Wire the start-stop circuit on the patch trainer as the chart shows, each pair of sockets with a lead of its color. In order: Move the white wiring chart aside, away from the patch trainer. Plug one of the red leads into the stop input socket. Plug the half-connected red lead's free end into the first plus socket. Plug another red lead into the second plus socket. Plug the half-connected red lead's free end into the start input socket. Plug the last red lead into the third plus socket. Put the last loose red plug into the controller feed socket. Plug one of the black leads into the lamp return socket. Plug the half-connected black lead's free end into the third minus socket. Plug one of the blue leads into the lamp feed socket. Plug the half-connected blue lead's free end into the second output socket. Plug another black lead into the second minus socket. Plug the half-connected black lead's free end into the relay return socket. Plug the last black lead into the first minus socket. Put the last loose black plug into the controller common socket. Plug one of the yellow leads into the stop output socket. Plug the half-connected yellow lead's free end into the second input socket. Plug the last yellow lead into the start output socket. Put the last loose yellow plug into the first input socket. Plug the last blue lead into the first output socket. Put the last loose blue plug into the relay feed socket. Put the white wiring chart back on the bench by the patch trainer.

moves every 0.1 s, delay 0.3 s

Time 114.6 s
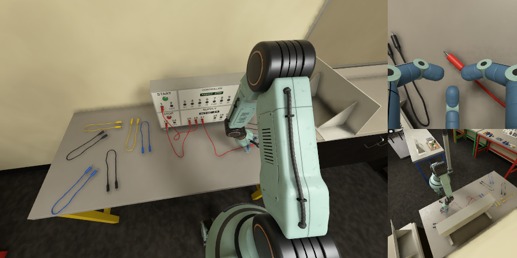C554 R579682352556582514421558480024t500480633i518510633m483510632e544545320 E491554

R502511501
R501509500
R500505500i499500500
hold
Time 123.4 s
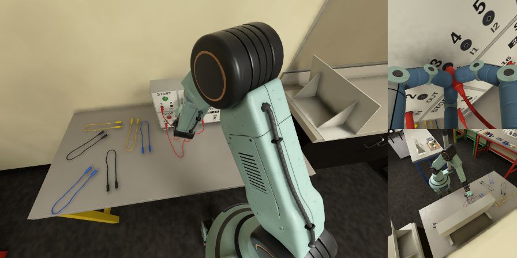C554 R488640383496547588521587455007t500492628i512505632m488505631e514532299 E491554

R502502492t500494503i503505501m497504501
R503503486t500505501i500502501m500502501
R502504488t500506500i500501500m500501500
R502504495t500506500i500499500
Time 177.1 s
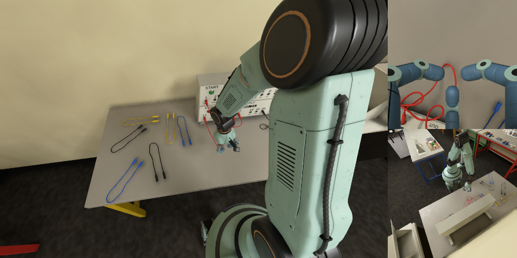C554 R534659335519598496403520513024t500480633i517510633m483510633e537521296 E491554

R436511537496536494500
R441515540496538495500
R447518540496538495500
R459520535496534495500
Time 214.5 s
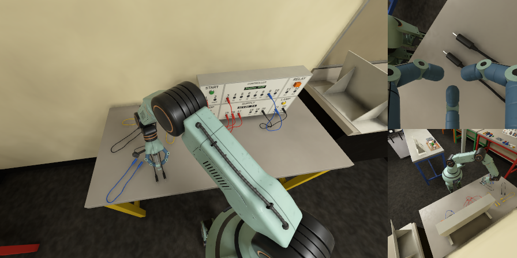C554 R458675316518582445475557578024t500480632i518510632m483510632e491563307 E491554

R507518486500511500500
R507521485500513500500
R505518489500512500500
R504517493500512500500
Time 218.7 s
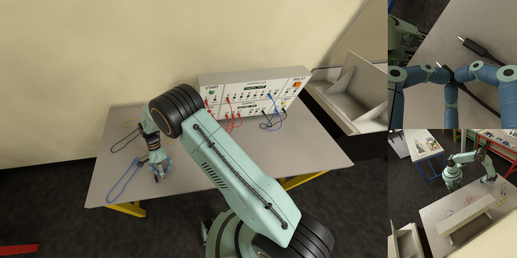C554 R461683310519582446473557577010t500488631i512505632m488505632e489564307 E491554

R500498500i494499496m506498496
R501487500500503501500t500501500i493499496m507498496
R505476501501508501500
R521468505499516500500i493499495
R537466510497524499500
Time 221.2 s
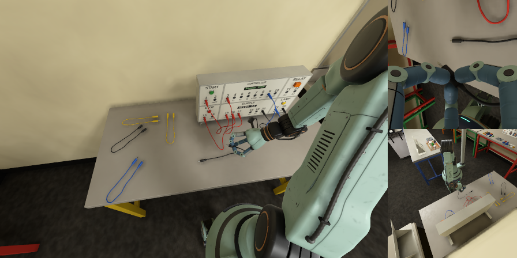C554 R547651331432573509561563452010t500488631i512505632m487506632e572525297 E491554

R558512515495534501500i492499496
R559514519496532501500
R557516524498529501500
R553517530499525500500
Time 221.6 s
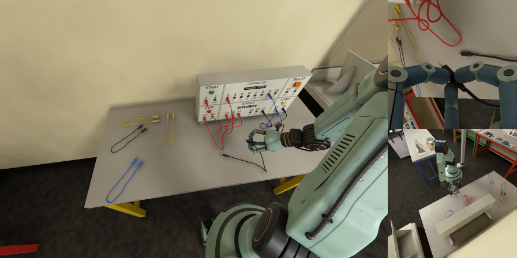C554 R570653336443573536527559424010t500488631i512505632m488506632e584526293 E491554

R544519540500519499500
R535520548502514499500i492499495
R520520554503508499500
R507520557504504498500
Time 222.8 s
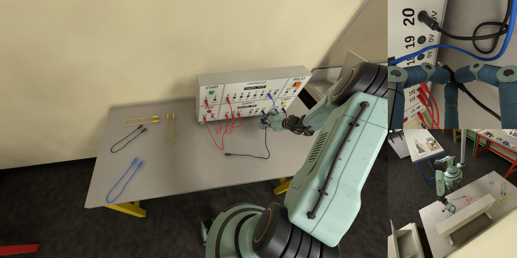C554 R604674386468570564486563424009t500488631i512505632m487505632e596555313 E491554

Ri492497495
Rt500501500
R499500502
R499499506497498499500
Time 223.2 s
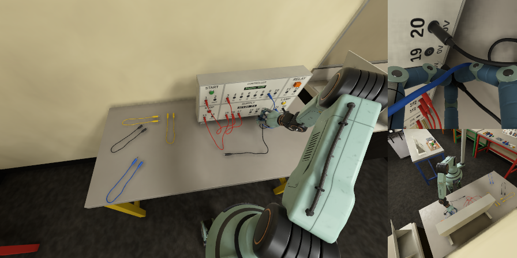C554 R603676393468568565489566426008t500490630i512505633m488505633e595559316 E491554

R499498510494497499500
R499498511495498499500
R499499509
R498500506t500501500
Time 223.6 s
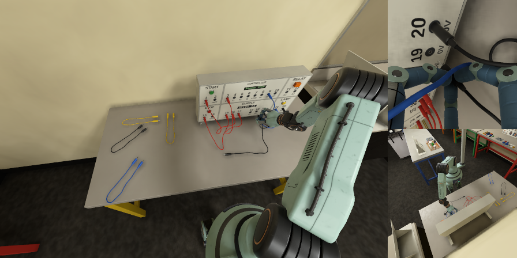C554 R602676394468570564490565424008t500490630i512505633m488505633e594559317 E491554

R498501505
R499500505
R499500505501500500500
R499500503507502501500
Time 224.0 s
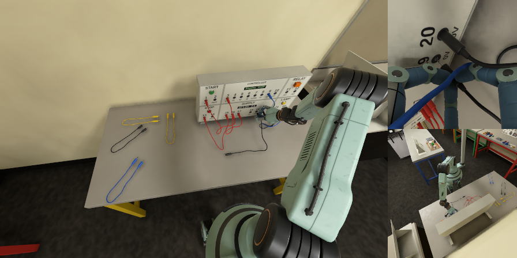C554 R602676398467573560492562422007t500490630i512505633m488505632e593560318 E491554

R499500502513504502500
R500500502515505502500
R501499502516505502500t500501500
R501500502516505502500
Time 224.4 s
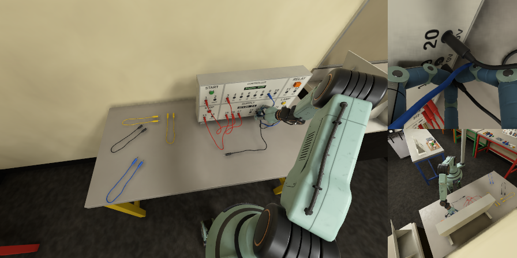C554 R601676400467570564490565424007t500491630i511505633m488505633e593561319 E491554

R501500502515505502500
R501500502510504501500m508498495
hold
hold
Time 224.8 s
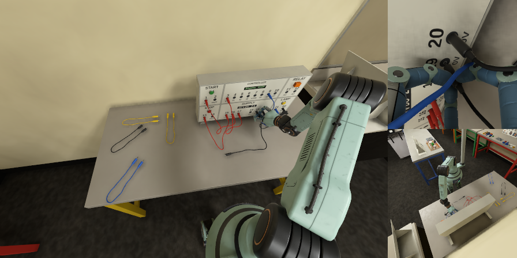C554 R601675400471553580483579441007t500491630i512505633m488505633e595565319 E491554

hold
R500500503t500504498i487494492m513495492
Rt500508494i482491486m518492486
R499501506t500509493i480490484m520491484
R499500507m520491484
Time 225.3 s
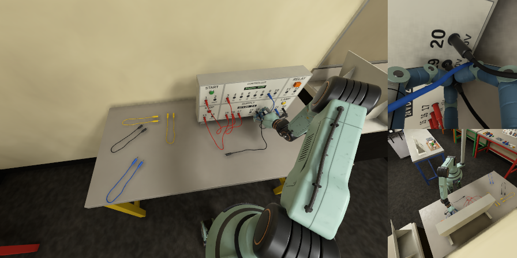C554 R602675400473546585481584449007t500491630i512505632m488505632e596567319 E491554

R500499504t500505497i485493489m515494489
R500500501t500496503i495498496m506499496
R501500499t500490505i502502499m499503499
R501500498t500489505i503503499m497504499
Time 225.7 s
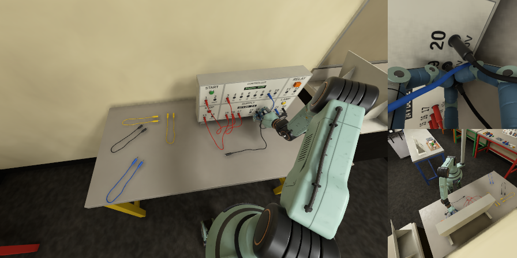C554 R601675402473546585481584449006t500493628i512505633m488505633e596568320 E491554

R500502493i503504500m497504500
R500503487t500504501i500502500m500501500
R500503489i500501500m499501500
R500503495
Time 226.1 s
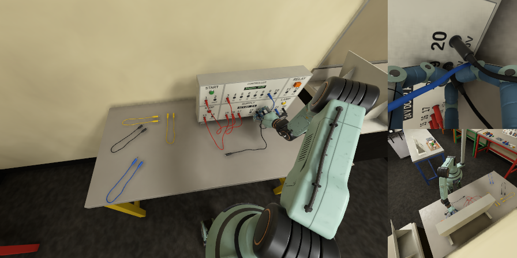C554 R602675401473546585481584449013t500485632i513506632m487507632e596568320 E491554

R499503499t500505500
Rt500503498i497498498m504498498
R499501501t500503497i495497497m505497497
R499500502t500503497m505497498
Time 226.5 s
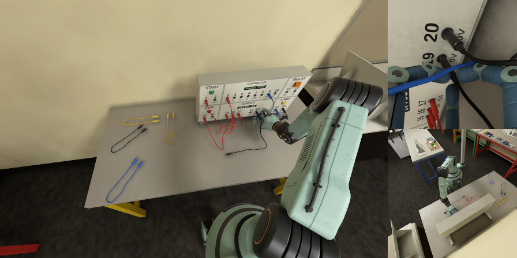C554 R602676397473545585481584449014t500488633i514508632m485509632e597567319 E491554

R499499505i497498499
R499498508
R500498509t500502500m501499500
R500498509
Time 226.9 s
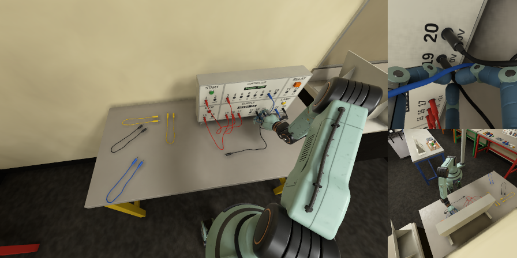C554 R601676398473545585481584449007t500490632i510506630m489507630e597567319 E491554

R499498510
R498498510
hold
R498501506
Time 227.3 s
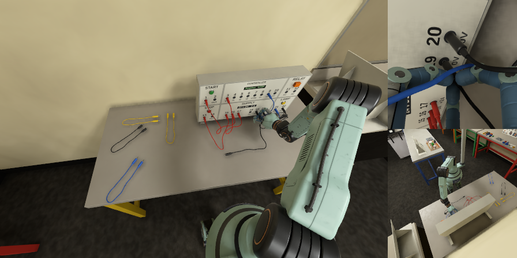C554 R602676400473546585481584449006t500492631i510508630m489507630e596567320 E491554

R499501503
R499501501
R500501501
Ri498498500
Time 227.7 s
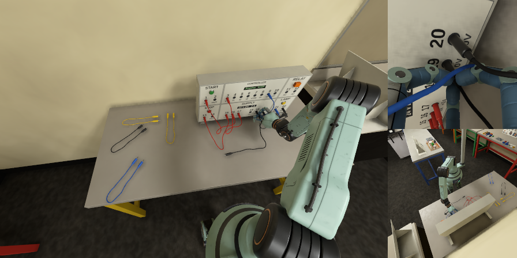C554 R601675401473546585481584449006t500492631i510508630m489507630e596567320 E491554

hold
R499500502
Rt500502499m502499500
R499500501t500499499i500499500m500499500
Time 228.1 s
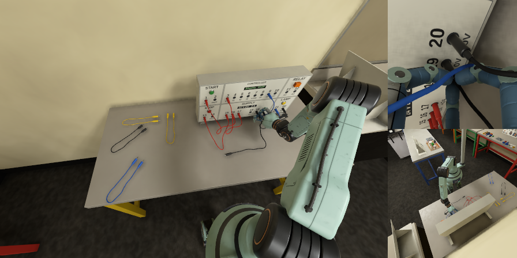C554 R602675400473546585481584449006t500492632i510507630m489507630e596567320 E491554

Rt500493500i504502501m496502501
R500500501t500489501i507503502m494504502
R500500500i507504503m494504502
R501499497i505502502
R502498495i502501501
R502497494t500499500
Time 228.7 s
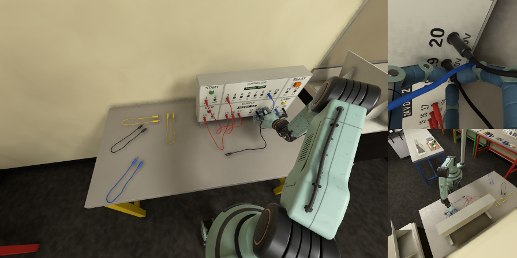C554 R601675400473546585481584449017t500484632i514508632m485508632e596567319 E491554

R503495492
R504492489
R505490486
R506488482500499500500
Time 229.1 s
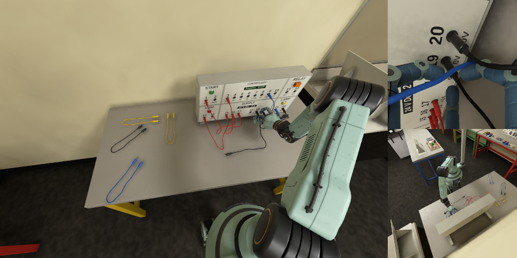C554 R602674398473545585481584449023t500480632i517510633m483510632e597566319 E491554

R508485477500498500500
R510480466500498500500
R513475456500496499500
R514471447500491497500
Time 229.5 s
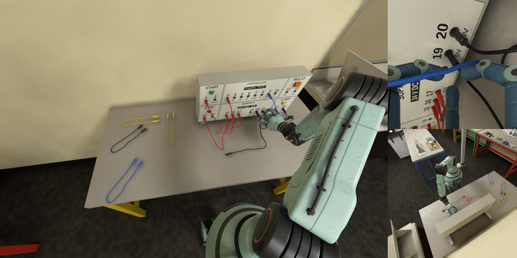C554 R604670391473546585481584449023t500480632i517510633m483510632e599561315 E491554

R512469442500485495500
R504471442500477492500
R493478448500469489500
R476492463500465488500
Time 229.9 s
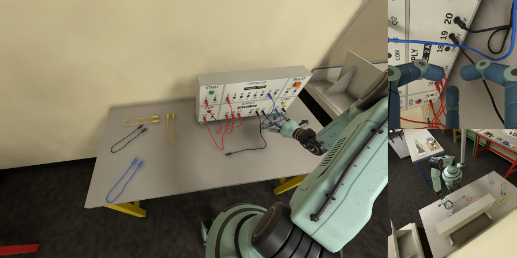C554 R609658371467546582489584448023t500480632i517510633m483510632e604550303 E491554

R462504478499464487500
R453511488499463487500
R451513494499463487500
R452514496500463487500
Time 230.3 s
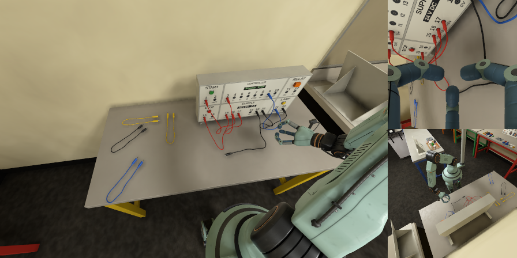C554 R602652351443553562525584451024t500480632i517510633m483510633e606540292 E491554

R451515496500463487500
R448516495500464487500
R447519495500465487500
R454525495500469489500
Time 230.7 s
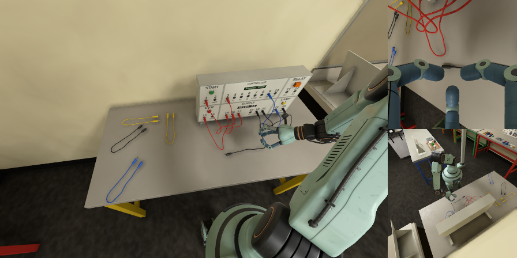C554 R582658347430567527562575475024t500480632i517510633m483510633e597540300 E491554

R462530495499474491500
R475529496500481493500
R486523498500488495500
R495512498500495498500
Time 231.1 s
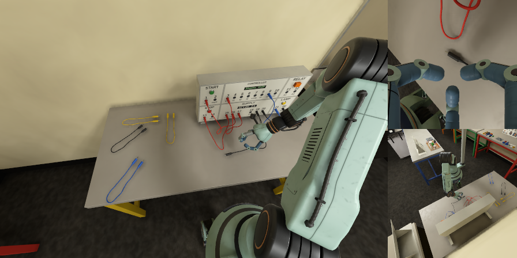C554 R561667344438578493578562511024t500480632i517510633m483510633e581541311 E491554

R498504499
R500500500
hold
R499502499
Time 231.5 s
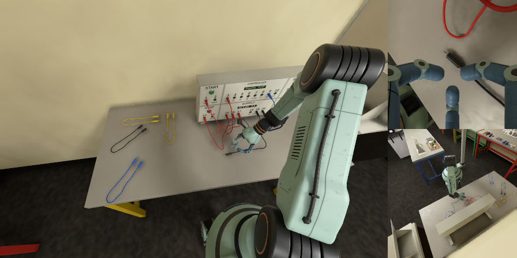C554 R556676343445582484579558523024t500480632i517510633m483510633e575546318 E491554

R493511496
R486521492
R485523492500501500500
R489519495
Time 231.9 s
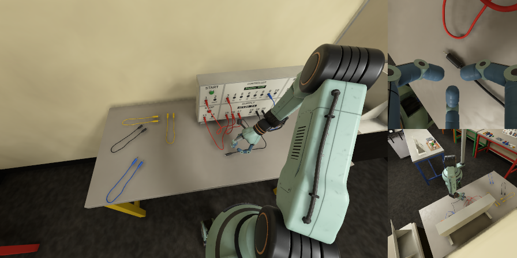C554 R555677342445582484579557523024t500480632i517510633m483510633e575546318 E491554

R494517497
R497514498501501500500
R499511499
R500508500
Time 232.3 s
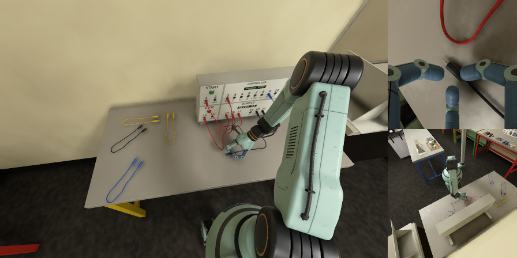C554 R550686339445582484579558522024t500480632i517510633m483510633e573552322 E491554

R500505500
hold
hold
R498504499i500503500m500504501
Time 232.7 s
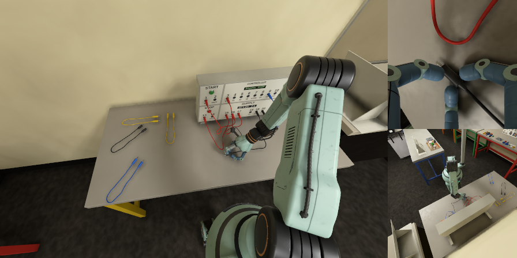C554 R550689339445582485579557522022t500480632i517508632m483508632e573555324 E491554

Rt500505500i495500500m504501501
R498504499m504500501
Rt500505500
Rt500504500i495499500m504500501
Rt500504500m504500501
Rt500499500i496499501m504500501
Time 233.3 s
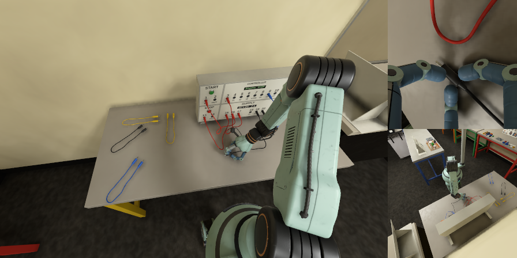C554 R550690339445582486580557522017t500484632i515507632m485507632e573555324 E491554

Ri500502500m505500500
Rt500501499i497500498m502501498
Rt500504498i495499497m505500497
Rm504501497
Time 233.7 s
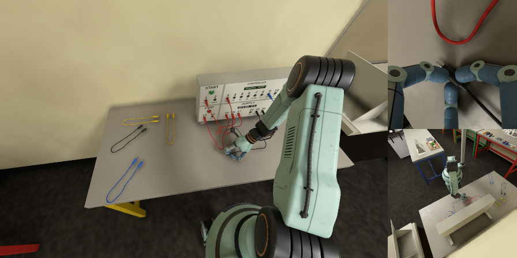C554 R549690339445582486579557522011t500486632i512506633m488505633e573555324 E491554

hold
R499502500t500502500
R499500500t500501500m505500497
R500498500
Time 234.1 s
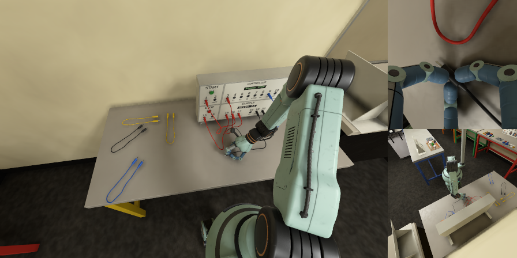C554 R549690339445582486579557522010t500487631i512505632m488504632e573555324 E491554

R501495500
R502491500t500500501i494499497m506500497
R503488500
R504487501
